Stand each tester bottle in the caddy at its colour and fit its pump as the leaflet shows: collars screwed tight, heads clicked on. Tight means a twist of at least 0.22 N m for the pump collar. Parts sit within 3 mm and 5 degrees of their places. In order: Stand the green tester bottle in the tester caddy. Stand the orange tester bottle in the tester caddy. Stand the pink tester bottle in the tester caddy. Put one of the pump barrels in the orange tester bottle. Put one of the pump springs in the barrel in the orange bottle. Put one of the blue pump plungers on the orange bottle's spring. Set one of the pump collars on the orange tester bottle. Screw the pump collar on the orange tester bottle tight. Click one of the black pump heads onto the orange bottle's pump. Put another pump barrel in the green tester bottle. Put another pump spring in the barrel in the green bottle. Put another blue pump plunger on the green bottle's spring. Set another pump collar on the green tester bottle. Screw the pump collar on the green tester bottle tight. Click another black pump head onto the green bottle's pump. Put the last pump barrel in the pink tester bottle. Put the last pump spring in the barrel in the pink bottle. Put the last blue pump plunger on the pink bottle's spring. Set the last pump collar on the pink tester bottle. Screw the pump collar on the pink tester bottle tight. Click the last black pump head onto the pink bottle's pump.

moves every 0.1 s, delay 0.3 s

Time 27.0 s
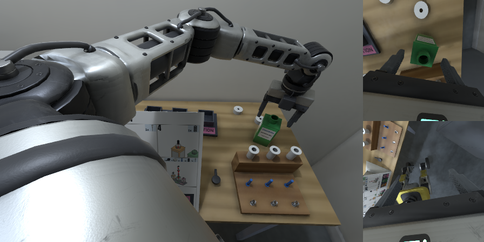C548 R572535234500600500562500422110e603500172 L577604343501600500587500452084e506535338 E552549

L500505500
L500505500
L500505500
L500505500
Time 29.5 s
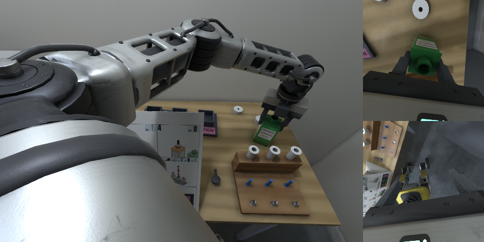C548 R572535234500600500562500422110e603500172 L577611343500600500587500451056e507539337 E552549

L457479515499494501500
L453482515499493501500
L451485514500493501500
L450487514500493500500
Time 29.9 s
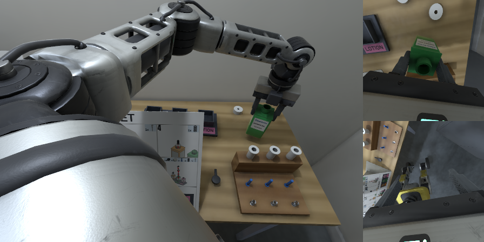C548 R572535234500600500562500422110e603500172 L563600347501600500591499458056e491532345 E552549

L450488515500493500500
L450489515499493501500
L450490516499493501500
L450491517500493501500
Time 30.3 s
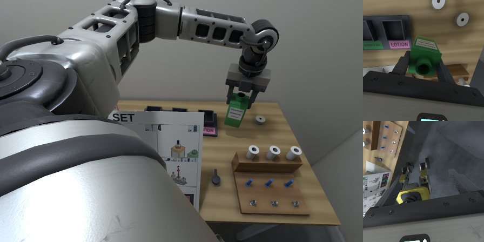C548 R572535234500600500562500422110e603500172 L541594353501600500595499468056e469529349 E552549

L450494516500493501500
L451497516500493500500
L451501516500494500500
L454507515500494501500
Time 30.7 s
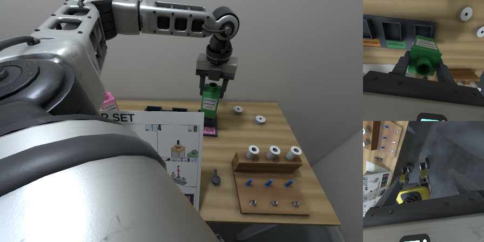C548 R572535234500600500562500422110e603500172 L519590360500600500598500479056e448528347 E552549

L464514512500494501500
L476518508500495501500
L488517504
L497514501
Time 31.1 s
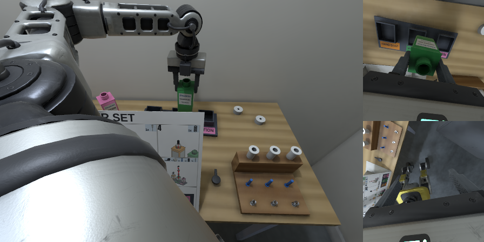C548 R572535234500600500562500422110e603500172 L499593367500600500599500488056e433529341 E552549

L500508500500500500500
hold
hold
hold
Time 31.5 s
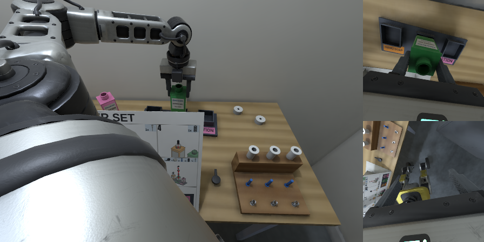C548 R572535234500600500562500422110e603500172 L496599368499600500600501490056e431530340 E552549

L500501500
L500503500
L500504499
L500503499
L500503500
L500504500
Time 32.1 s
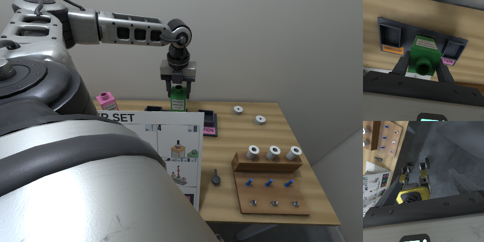C548 R572535234500600500562500422110e603500172 L496600368500600500600500490056e431530340 E552549

L500504500
L500504500
L500504500
L500504500
